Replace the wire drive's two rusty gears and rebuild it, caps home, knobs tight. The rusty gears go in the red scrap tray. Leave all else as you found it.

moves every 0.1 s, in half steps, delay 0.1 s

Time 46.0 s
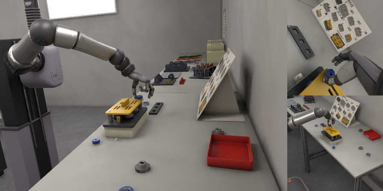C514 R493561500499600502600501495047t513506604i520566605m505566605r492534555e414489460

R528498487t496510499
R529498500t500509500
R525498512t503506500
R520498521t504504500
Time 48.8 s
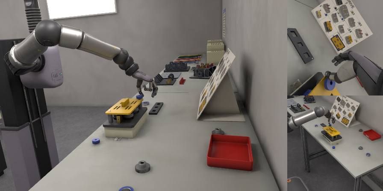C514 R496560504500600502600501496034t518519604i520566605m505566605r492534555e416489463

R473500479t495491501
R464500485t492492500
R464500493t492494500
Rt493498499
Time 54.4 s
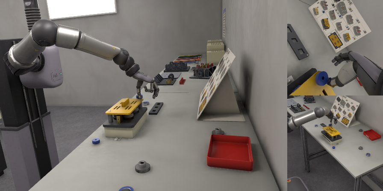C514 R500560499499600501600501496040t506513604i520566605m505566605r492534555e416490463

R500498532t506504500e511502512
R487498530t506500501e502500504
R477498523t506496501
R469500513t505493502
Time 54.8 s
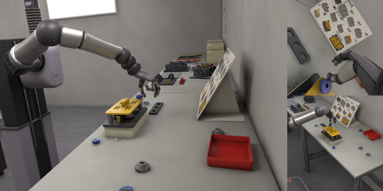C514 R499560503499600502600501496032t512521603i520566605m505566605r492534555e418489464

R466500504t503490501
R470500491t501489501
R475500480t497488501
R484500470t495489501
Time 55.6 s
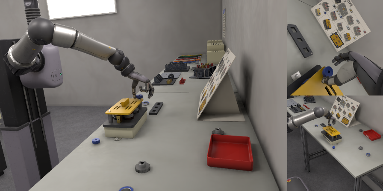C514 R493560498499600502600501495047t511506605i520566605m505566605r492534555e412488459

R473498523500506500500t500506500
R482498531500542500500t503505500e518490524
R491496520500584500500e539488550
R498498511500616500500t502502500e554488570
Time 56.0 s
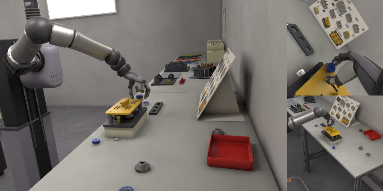C514 R489560501499600502597501477042t512511604i520566605m505566605r492534555e413486462

R499498504500630500500e561494585
R499498504498634499500
R499496504497628501500e557516587
R498496503497592501500
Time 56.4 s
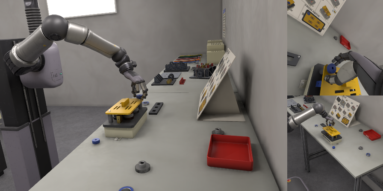C514 R489560501501600502556501417041t512512604i520566605m505566605r492534555e423486476

hold
hold
hold
hold
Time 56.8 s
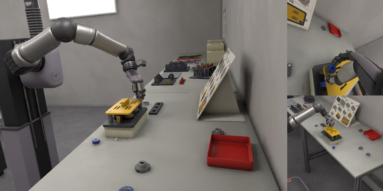C514 R489560501501600501537501407041t512512604i520566605m505566605r492534555e426488480

hold
Rt500505500i500495500m500495500
hold
Rm500495500
Rt500504500i500496500m500495500
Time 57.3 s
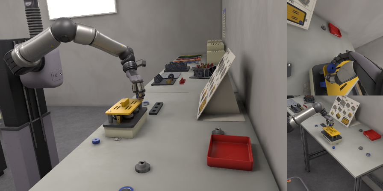C514 R489560501501600501537501407032t513516604i520561605m505561605r492534555e426488480

Rt500504500i500496500m500495500
Rt500504500i500496500m500495500
Rt500504500i500496500m500495500
Rt500504500i500496500m500497500
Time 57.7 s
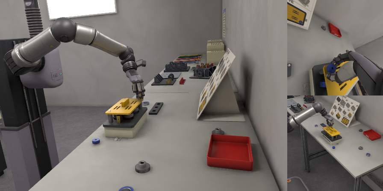C514 R489560501501600501537501407023t513520605i521557605m505556606r492534555e426488480

Rt500502500i499499500m500498499
Rt501508498i499497499m500496498r500500499
Rt501515496i499494498m500493497r500500497
Rt501517495i499493498m500492497
Rt501517495i499491498m500491497
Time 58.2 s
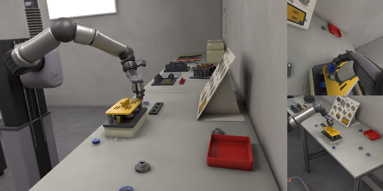C514 R489560501501600501537501407021t513522604i520556605m505555605r492534554e426488480

Rm500490497r500500498
R499498502500476500500r500500498
R499498502500432500500r500500498
R499498502500390500500e451484426
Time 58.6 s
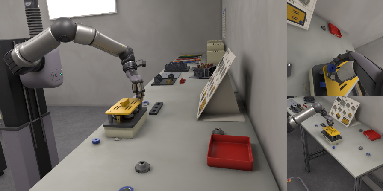C514 R489560501501600501542501409020t513522604i521556605m506555606r492534551e424487478

R498498503500364500500r500500498
R498500503500356500500
R498500503500354500500e435516408
R498500503500362500500r500501499e446516430
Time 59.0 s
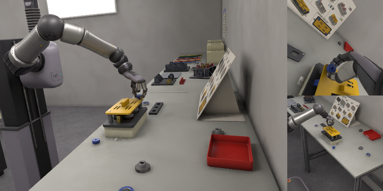C514 R489560501499600501588501453020t512522604i521555605m506555606r492534549e417485467

R498500503501380498500
R498500503501396498500
R498498503501406498500m499490496r500501499
R498500503503406499500
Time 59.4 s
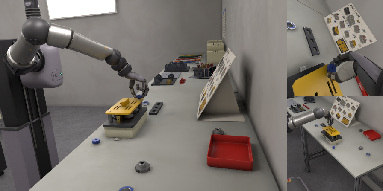C514 R489560501499600500595501530020t512522604i521555605m506555606r492535548e409490455

R498500503502406501500
R498500503502398501500
R498500503500384500500
R498498503501384498500t503516495r500501499
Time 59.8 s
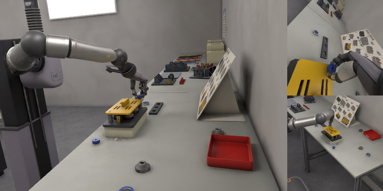C514 R489560502498600500566502575020t512522604i521555605m505555606r492535547e411503452

R498494503503414499500
R498492503
R498492503500484500500
hold
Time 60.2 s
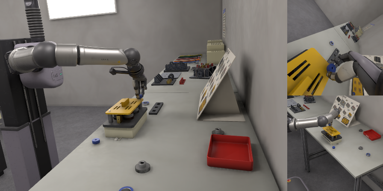C514 R489559502498600500526500597020t513522604i521556605m505554606r492536547e416508456

hold
hold
R497482508500504500500
R496470517500510500500t501514496i498493498m500492497e492488494
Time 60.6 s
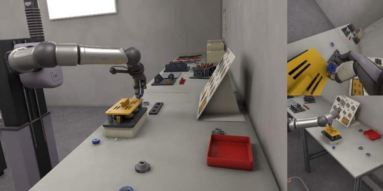C514 R489559502498600500525500597020t513522604i521556605m505554606r492536547e416508456

R491470535500522500500t501513497m500493497e487482491
R487486554498534499500t500512497i499494498m500494497
R483508571500542500500t500511497
R481528581500546500500i499495499m500495498
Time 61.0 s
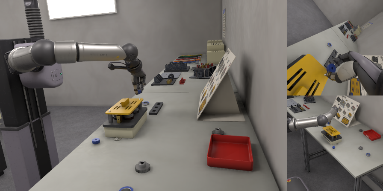C514 R488555507498600500538501593021t513522604i520555605m505554605r492536547e414504455

R480546583500548500500
R480558580500548500500t500511498
R481568571501548498500t500510498e526456544
R484574564501548498500e535450562
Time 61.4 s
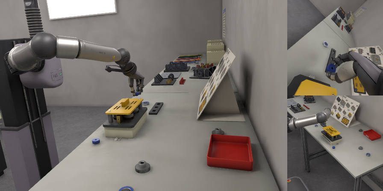C514 R485563520498600500561501579021t513522604i520556605m504554605r492536546e417497459

R485578550501546498500e539452575
R488578540502544501500e539474567
R489572527502538501500e532512541
R493562517502532501500e523540513
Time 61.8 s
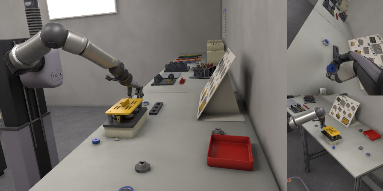C514 R483576528498600500580501561021t513521604i520556605m504554605r492536546e423492470

R497550508501522498500e516548498
R499536504
R502522501
hold
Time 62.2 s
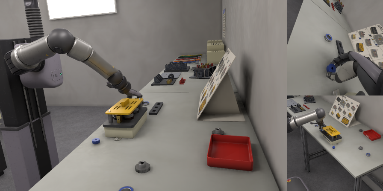C514 R483585530498600501586501551021t513521604i520556605m504554605r492536546e425499470

hold
R499500502
hold
hold
R499498502t500506499i500497499m500497499
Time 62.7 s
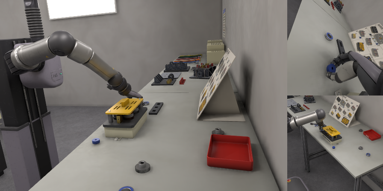C514 R483585530499600501586500550021t513521604i520556605m504554605r492536546e425499470

Rt500501500i500499500m500499500
Rt500499500i500501500m500501500
Rt500498500i500503500m500503500
Rt500497500i500504500m500504500
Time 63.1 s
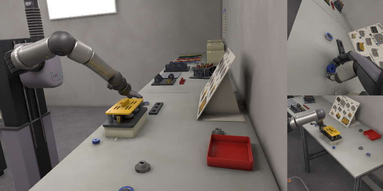C514 R483585530499600501586501550025t512519605i520557605m504556606r492536546e425499470

R500494500t500494500i500507500m500508500r500499501
R500464500500502500500t500493500i500508500m500509500r500499504
R499430494500506500500t500495500r500499504
R495396479500520500500m501504500r500499505
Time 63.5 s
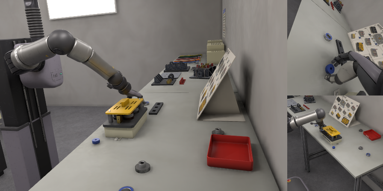C514 R483581529499600501587500550040t512513605i520565605m504565606r492535550e424496469

R492380458500534500500m501501500r500499505
R488384432500546500500r500499504
R484398409500550500500
R481422388499552502500r500500501
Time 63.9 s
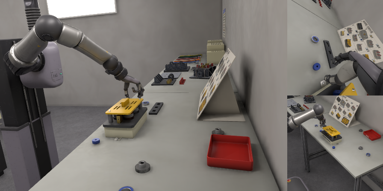C514 R482564521499600501595500533041t512512605i520566605m505566606r492534554e417486466

R480444376499554502500r500500501
R479466367499554502500e427492444
R479486367500554500500
R480506383500552500500
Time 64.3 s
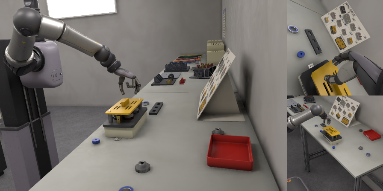C514 R478555498499600502600501499042t512512605i520566605m505566606r492534555e401480455

R483520404500550500500
R489528442499538502500
R494528469497524501500
R497522491497512501500
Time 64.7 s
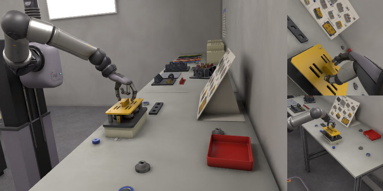C514 R476558485500600503597501476042t512512605i520566605m505566606r492534555e397482451

hold
hold
R499500502
hold
hold
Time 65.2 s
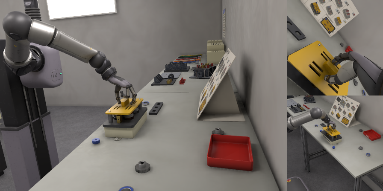C514 R476561484500600501596501473042t512512605i520566605m505566606r492534555e398483452

Rt500505500i500495500m500494500
hold
Rt500505500i500495500m500494500
Rt500505500i500494500m500494500
Rt500505500i500494500m500494500
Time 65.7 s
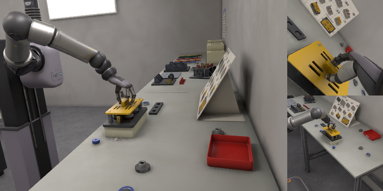C514 R476561484500600502596501473029t512518605i520560606m505559606r492534555e398483452

Rt500505500i500494500m500494500
Rt500505500i500494500m500494500
Rt500505500i500494500m500494500
Rt500505500i500494500m500494500
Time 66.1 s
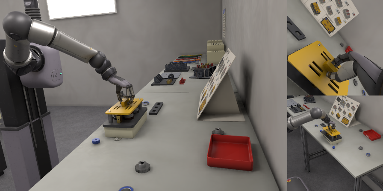C514 R476561484500600502596501473016t513523605i520552606m505551606r492534555e398483452

Rt500506500i500494500m500494500
Rt500506500i500494500m500499500
Rt500503499i500498499m500497499
Rt501511497i499495498m499494497r500500499
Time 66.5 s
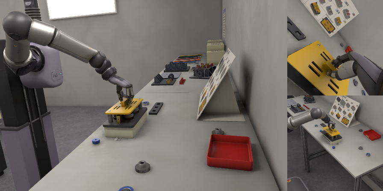C514 R476560484500600501596501473011t513525606i521549606m506549607r492534555e398483452

Rt502518493i498492496m499490495r500500497
Rt502522491i497490496m499489494
hold
Rr500500498
